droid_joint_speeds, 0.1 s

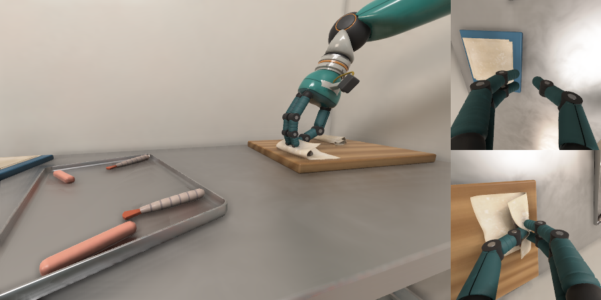R joints 127 95 -106 104 126 -62 -59, 500 -293 900, 6 41 -91, 12 90 41, 0, tips 0 -6 147, 12 5 148, -12 6 148. L joints 112 93 -75 114 96 -81 47, 507 311 935, 21 0 -98, -98 1 -21, 21, tips 0 20 145, 12 -19 147, -12 -18 147. Torso joints 381. Base. Head -18 12. Camera 184 -29 958, 93 -30 -21, -31 -95 0

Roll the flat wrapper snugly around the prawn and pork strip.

[0.00, 0.00, 0.00, 0.00, 0.00, 0.00, 0.00, 1.00, 0.000, 0.000, 0.000, 0.000, 0.000, 0.000, 0.000, 0.000, 0.000, 0.00, 0.00, 0.00, 0.00, 0.00, 0.00, 0.00, 0.83, 0.000, 0.000, 0.000, 0.000, 0.000, 0.000, 0.000, 0.000, 0.000, 0.000, 0.000, 0.000, 0.00, 0.00, 0.00]
